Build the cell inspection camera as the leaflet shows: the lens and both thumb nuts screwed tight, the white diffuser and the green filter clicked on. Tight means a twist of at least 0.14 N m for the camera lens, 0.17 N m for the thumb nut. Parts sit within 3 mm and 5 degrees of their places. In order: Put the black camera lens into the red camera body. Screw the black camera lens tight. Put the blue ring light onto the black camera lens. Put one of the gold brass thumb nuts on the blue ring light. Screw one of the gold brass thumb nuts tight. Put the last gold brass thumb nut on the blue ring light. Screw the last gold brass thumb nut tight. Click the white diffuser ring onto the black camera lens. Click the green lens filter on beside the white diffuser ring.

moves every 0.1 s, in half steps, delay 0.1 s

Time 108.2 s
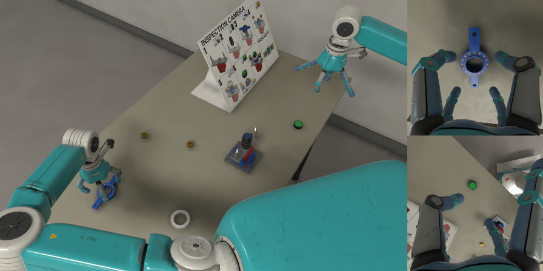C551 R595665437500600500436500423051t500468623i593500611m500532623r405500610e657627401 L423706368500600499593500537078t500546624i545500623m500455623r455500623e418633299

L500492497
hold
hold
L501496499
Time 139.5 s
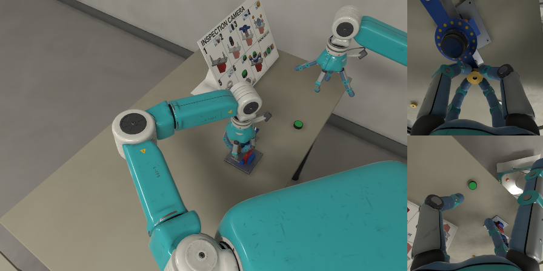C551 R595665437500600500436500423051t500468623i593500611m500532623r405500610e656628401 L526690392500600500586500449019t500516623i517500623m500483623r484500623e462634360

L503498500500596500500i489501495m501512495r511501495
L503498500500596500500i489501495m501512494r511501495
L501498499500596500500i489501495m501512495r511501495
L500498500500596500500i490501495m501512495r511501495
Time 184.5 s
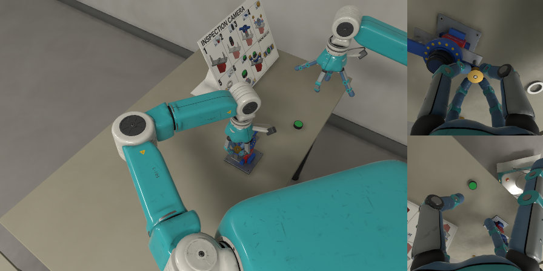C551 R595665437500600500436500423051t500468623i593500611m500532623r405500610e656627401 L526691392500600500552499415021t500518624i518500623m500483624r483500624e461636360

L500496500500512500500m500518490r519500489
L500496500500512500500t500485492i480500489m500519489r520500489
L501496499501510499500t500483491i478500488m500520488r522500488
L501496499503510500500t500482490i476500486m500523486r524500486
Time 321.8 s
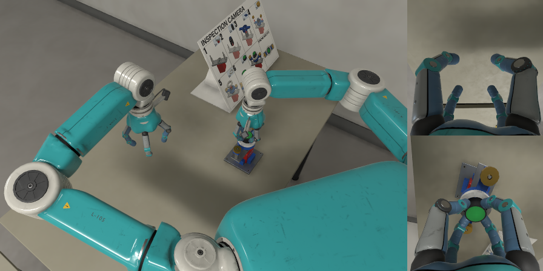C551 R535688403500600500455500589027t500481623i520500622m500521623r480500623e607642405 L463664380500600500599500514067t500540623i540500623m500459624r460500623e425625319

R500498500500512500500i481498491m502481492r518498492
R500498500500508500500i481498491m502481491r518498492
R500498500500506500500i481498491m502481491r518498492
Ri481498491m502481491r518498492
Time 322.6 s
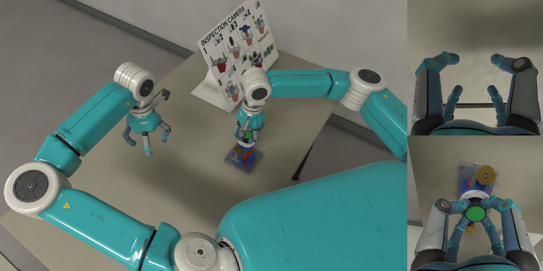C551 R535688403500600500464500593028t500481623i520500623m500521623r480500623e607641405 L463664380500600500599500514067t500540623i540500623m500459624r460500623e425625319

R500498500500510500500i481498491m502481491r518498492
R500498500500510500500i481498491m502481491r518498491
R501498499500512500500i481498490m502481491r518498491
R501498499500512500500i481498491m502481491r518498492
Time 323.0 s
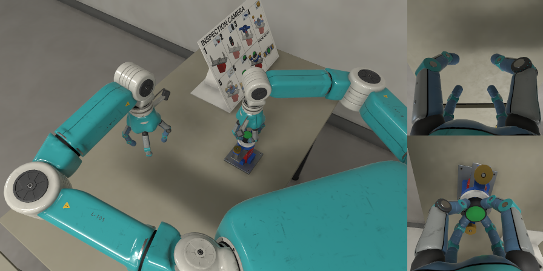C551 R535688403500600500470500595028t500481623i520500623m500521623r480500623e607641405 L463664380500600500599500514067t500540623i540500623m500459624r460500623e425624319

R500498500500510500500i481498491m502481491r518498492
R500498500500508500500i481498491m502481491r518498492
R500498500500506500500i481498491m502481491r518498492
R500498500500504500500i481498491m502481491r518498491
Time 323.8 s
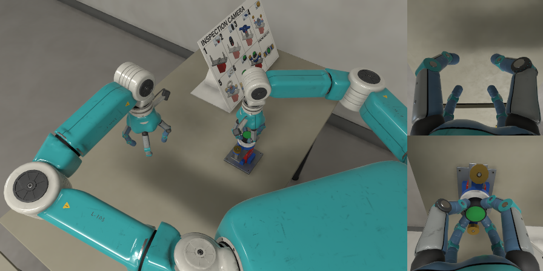C551 R535688403501600500479500598028t500481623i520500623m500521623r480500623e607641405 L463664380500600500599500514067t500540623i540500623m500459624r460500623e425624319

R500498500500510500500i481498491m502481491r518498492
R500498500500510500500i481498491m502481491r518498492
R500498500500512500500i481498491m502481491r518498492
R500498500500512500500i481498491m502481491r518498491
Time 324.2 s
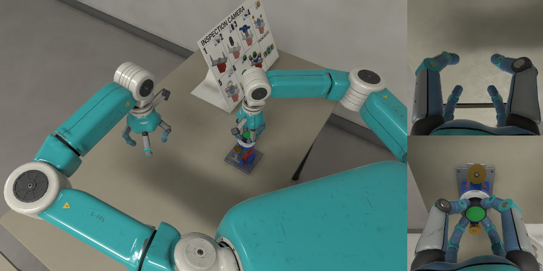C551 R535688403500600500485500599028t500481623i520500623m500521623r480500623e607641405 L463664380500600500599500514067t500540623i540500623m500459624r460500623e425624319

R500498500500512500500i481498490m502481491r518498491
R500498500500512500500i481498490m502481491r518498491
R500498500500510500500i481498491m502481491r518498492
R500498500500508500500i481498491m502481491r518498492
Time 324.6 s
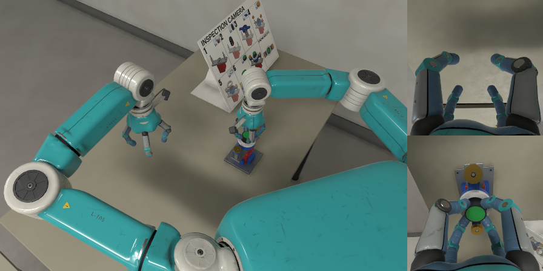C551 R535688403501600500494500600028t500481623i520500622m500521623r480500623e606642405 L463664380500600500599500514067t500540623i540500623m500459624r460500623e425624319

Ri481498491m502481491r518498492
R500498500500504500500i481498491m502481491r518498491
R500498500501504501500i481498491m502481491r518498491
R500498500501504501500i481498491m502481491r518498491
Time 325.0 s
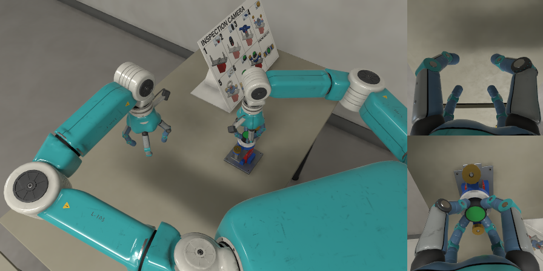C551 R535688403501600500497500600028t500481623i520500622m500521623r480500623e607642405 L463664380500600500599500514067t500540623i540500623m500459624r460500623e425624319

R501498501500506500500i481498491m502481491r518498492
R500498500500508500500i481498491m502481491r518498492
R500498500500508500500i481498491m502481491r518498492
R500498500500506500500i481498490m502481490r518498491
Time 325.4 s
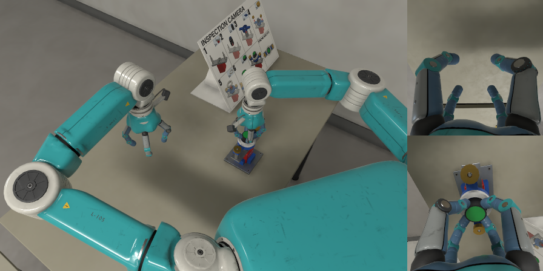C551 R535688403500600500502500600028t500481623i520500623m500521623r480500623e607642405 L463664380500600500599500514067t500540623i540500623m500459624r460500623e425624319

Ri481498490m502481490r518498491
Ri481498491m502481491r518498492
Ri481498491m502481491r518497491
Ri481498491m502481491r518497491
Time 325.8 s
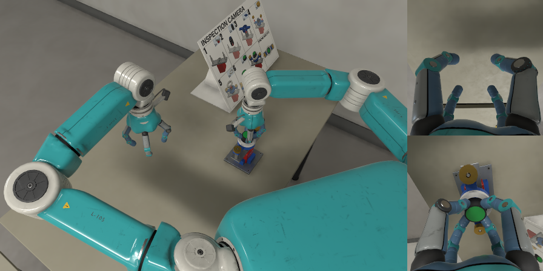C551 R535688403500600500504500600027t500481623i520500622m500521623r480500623e606642405 L463664380500600500599500514067t500540623i540500623m500459624r460500623e425624319

R500498500500504500500i481497491m502481491r518497491
R500498500500510500500i481497490m502481491r518497491
R500498500500512500500i481497490m502481491r518497491
R501498501501510501500i481497490m502481491r518497491
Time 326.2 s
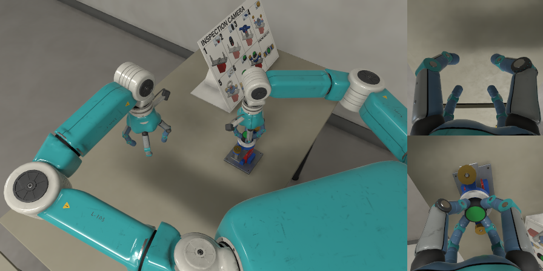C551 R535688403500600500509500600027t500481623i520500622m500521623r480500623e606642405 L463664380500600500599500514067t500540623i540500623m500459624r460500623e425624319

R501498501501510501500i481497491m502481491r518497491
R499498501501510499500i481497491m502481491r518497491
R499498501501510499500i481497491m502482491r518497492
Ri481497491m502482491r518497491
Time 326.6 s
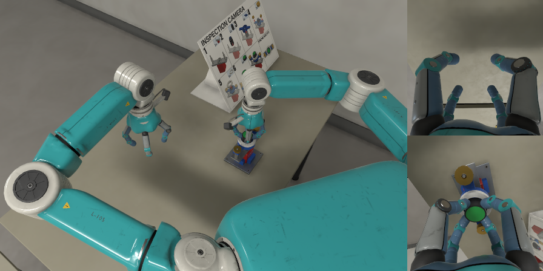C551 R535688403501600500515500599027t500481623i520500622m500521623r479500623e606642404 L463664380500600500599500514067t500540623i540500623m500459624r460500623e425624319

R501498501500504500500i481497491m502482491r518497491
R501498501500504500500i481497491m502482491r518497491
R501498501500504500500i481497490m502482491r518497491
R501496501501506501500i481497491m502482492r518497492
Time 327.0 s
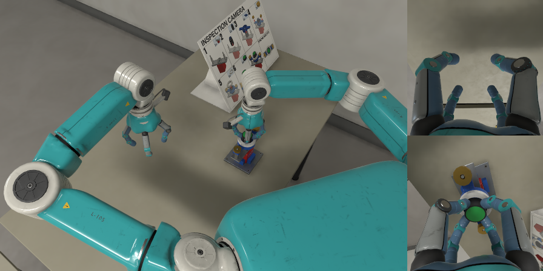C551 R535688403501600500518500598027t500481623i520500622m500521623r480500623e606642404 L463664380500600500599500514067t500540623i540500623m500459624r460500623e425624319

R501496501501508501500i481497491m502482492r518497492
R501498501500510500500i481497490m502482491r518497491
R500498500500512500500i481497490m502481491r518497491
R500498500500512500500i481497491m502481491r518497492
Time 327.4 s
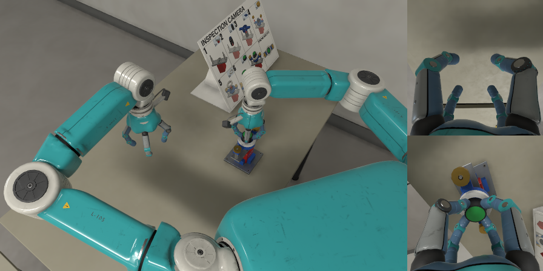C551 R535688403500600500525500597028t500481623i520500622m500521623r479500623e606642405 L463664380500600500599500514067t500540623i540500623m500459624r460500623e425624319

R500498500500510500500i481497491m502481491r518497492
R501498499500510500500i481497491m502481491r518497491
R501498499501508501500i481497491m502482491r518497491
R500498500501506501500i481497491m502481491r518497491
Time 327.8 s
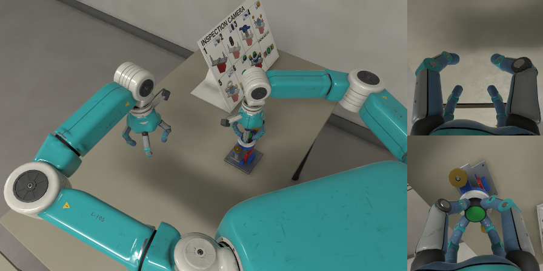C551 R535688403500600500531500595028t500481623i520500622m500521623r480500623e607642405 L463664380500600500599500514067t500540623i540500623m500459624r460500623e425624319

R500498500500504500500i481497491m502481491r518497492
R500498500501504499500i481497491m502482491r518497492
R500498500501504499500i481497491m502482491r518497492
R500498500500506500500i481497491m502482491r518497491
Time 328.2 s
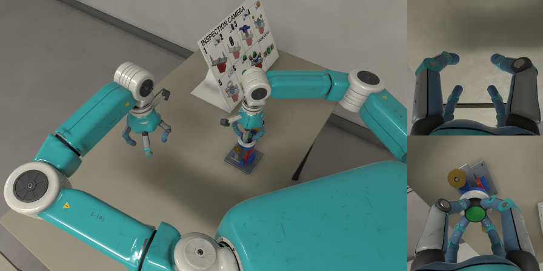C551 R535688403501600500533499594028t500481623i520500622m500521623r479500623e606642404 L463664380500600500599500514067t500540623i540500623m500459624r460500623e425624319

R500498500500508500500i481497491m502482491r518497491
R501498501500510500500i481497491m502482491r518497491
R501498501500510500500i481497490m502482491r518497491
R501498501500512500500i481497490m502482491r518497491
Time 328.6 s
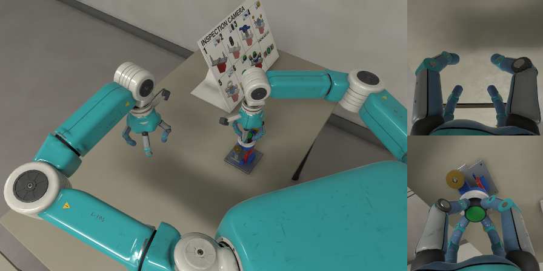C551 R535688403501600500539500592028t500481623i520500622m500521623r480500623e606642405 L463664380500600500599500514067t500540623i540500623m500459624r460500623e425624319

R501498501500512500500i481497491m502482492r518497492e501494501
R501498501501512501500i481497491m502482492r518497492
R501498501501512501500i481497491m502482492r518497492
R500498500500510500500i481497491m502482491r518497491
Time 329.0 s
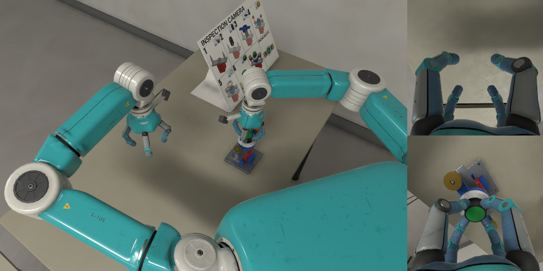C551 R535688403500600500547500588028t500481623i520500622m500521623r479500623e607642405 L463664380500600500599500514067t500540623i540500623m500459624r460500623e425625319

R500498500500508500500i481497491m502482491r518497491
R500498500500506500500i481497491m502482491r518497491
R500498500500504500500i481497491m502482491r518497491
R500498500500504500500i481497490m502482491r518497491
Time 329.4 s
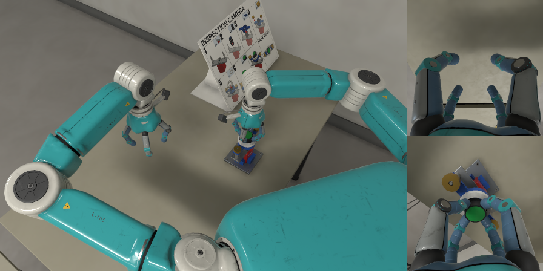C551 R535688403500600500550500586028t500481623i520500622m500521623r479500623e607642405 L463664380500600500599500514067t500540623i540500623m500459624r460500623e425625319

R501498499500504500500i481497491m502482492r518497492
R501498499500506500500i481497491m502482492r518497492
R500498500501508499500i481497491m502482492r518497492
R500498500501510499500i481497491m502482491r518496491
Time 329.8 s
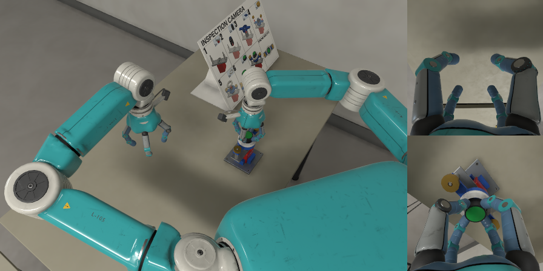C551 R535688403501600500554500584028t500481623i520500622m500521623r479500623e606642405 L463664380500600500599500514067t500540623i540500623m500459624r460500623e425625319

R500498500500510500500i481497491m501482491r518496491
R501498501500510500500i481497491m501482491r518496491
R501498499501512501500i481496491m501482491r518496491
R501498499501512501500i481496491m501482492r518496492
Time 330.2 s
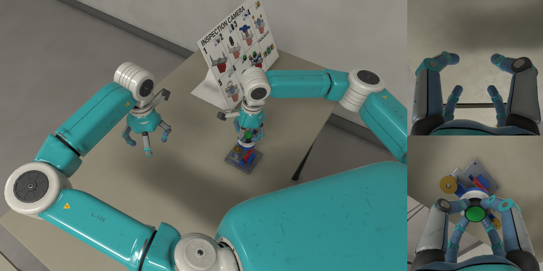C551 R535688403501600500560499580028t500481623i520500622m500521623r479500623e606642405 L463664380500600500599500514067t500540623i540500623m500459624r460500623e425625319

R500498500500512500500i481496491m501482492r518496492
R501498501500510500500i481496490m501482491r518496491
R501496501500508500500i481496490m501482491r518496491
R501496501500506500500i481496491m501482491r518496491
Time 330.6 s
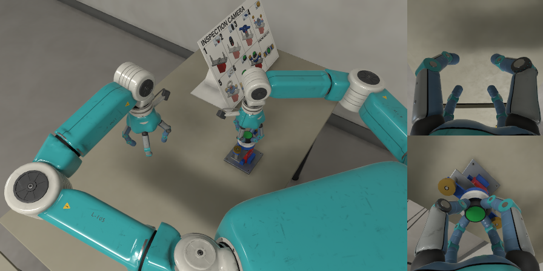C551 R535688403500600500565500576028t500481623i520500622m500521623r479500623e607642405 L463664380500600500599500514067t500540623i540500623m500459624r460500623e425625319

R500496500500506500500i481496491m501482492r518496492
Ri481496491m501482492r518496492
R500496500500504500500t500515493i481496491m501482491r518496491
R500496500500504500500i481496491m501482491r519496491
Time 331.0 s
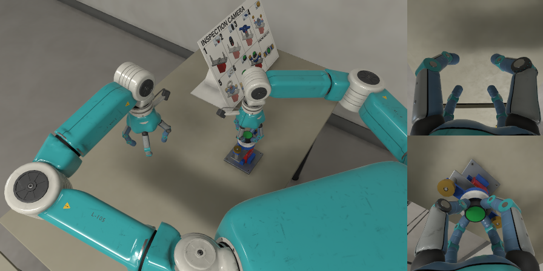C551 R535688403500600500568500574028t500481623i520500622m500521623r479500623e606642405 L463664380500600500599500514067t500540623i540500623m500459624r460500623e425625319

R500496500501508501500i481496491m501482491r519496491
R503496500503510500500i481496491m501482492r519496491
R503496500501510499500i481496491m501482492r519496491
R500496500500510500500i481496491m501482492r518496491
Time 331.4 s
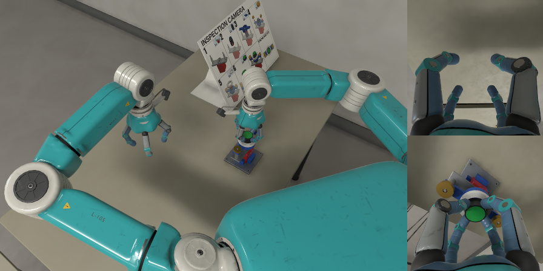C551 R535688403501600500572499569028t500481623i520500623m500521623r479500623e606642405 L463664380500600500599500514067t500540623i540500623m500459624r460500623e425625319

R500498500500512500500i481496491m501482491r518496491
R501498501500512500500i481496491m501482491r518496491
R500498500500508500500i481496491m501482491r518496491
R501498499500506500500i481496491m501482491r518496491
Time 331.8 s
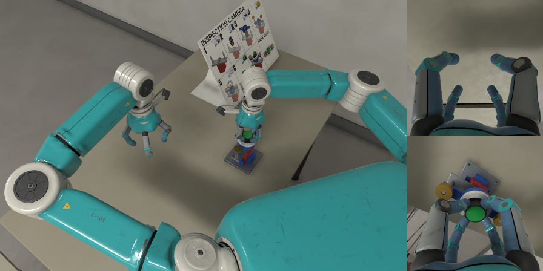C551 R535688403500600500577500564028t500481623i520500623m500521623r479500623e606642405 L463664380500600500599500514067t500540623i540500623m500459624r460500623e425625319

Ri481496491m501482492r518496491
R501498501500504500500i481496490m501482491r518496491
Ri481496490m501482491r518496491
R503498500501506501500i481496491m501482492r518496492
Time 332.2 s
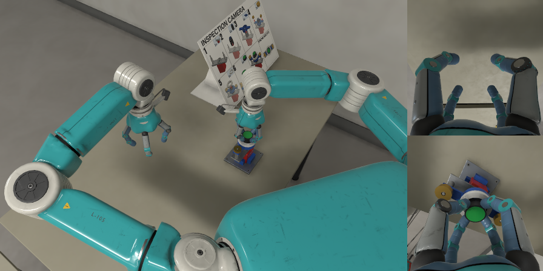C551 R535688403500600500578500562028t500481623i520500622m500521623r479500623e606642405 L463664380500600500599500514067t500540623i540500623m500459624r460500623e425625319

R501498499503508500500i481496491m501482492r518496491
R501498499501508499500i481496491m501482492r518496491
R501498499500506500500i481496491m501482491r518496491
Ri481496490m501482491r518496491
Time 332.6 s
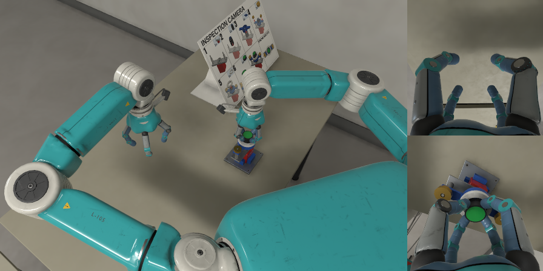C551 R535688403500600500581500558028t500481623i520500623m500521623r480500623e607642405 L463665380500600500599500514067t500540623i540500623m500459624r460500623e425625319

Ri481496490m501482491r518496491
Ri481496491m501482492r518496492
Ri481496491m501482492r518496492
R500496500i481496491m501482492r518496492
Ri481496491m501482492r518496492
R500494500i481496491m501482491r518496491
Ri481496491m501482491r519496491
Ri481496491m501482491r519496491
Ri481496491m501482492r519496491
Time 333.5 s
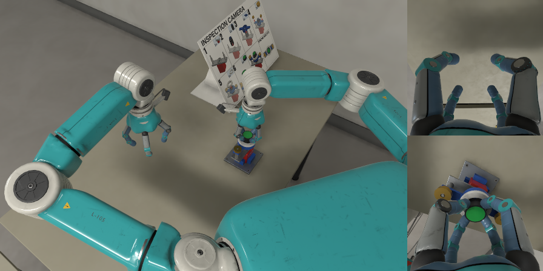C551 R535688403500600500582500558028t500481623i520500623m500521623r479500623e606642405 L463664380500600500599500514067t500540623i540500623m500459624r460500623e425625319

Ri481496491m501482492r519496491
Ri481496491m501482492r519496491
Ri481496491m501482491r519496491
Ri481496491m501482491r519496491
Ri481496491m501482491r519496491
Ri481496491m501482492r519496491
Ri481496491m501482492r519496491
Ri481496490m501482491r519496491
Rt500510495i486497494m501487494r513497494
Rt500503499i496499499m500496499r504499499
Rt500499500i501500500m500501500r499500500
Rt500498500i502500500m500502500r498500500
Rt500497500i503500500m500503500r497500500
Rt500495500i504500500m500504500r496500500
Rt500491500i507500500m500506500r492500500
Rt500493500r494500500
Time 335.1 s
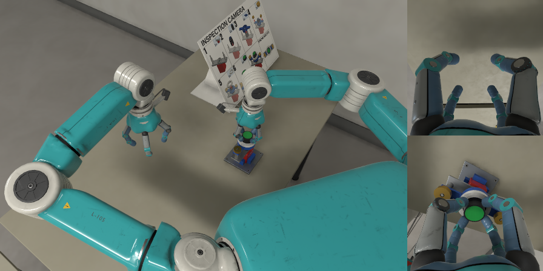C551 R535688403500600500582500558037t500475624i525500623m500525623r475500623e606642405 L463665380500600500599500514067t500540623i540500623m500459624r460500623e425625319

Rt500496500r497500500
hold
R500494497
R500484497
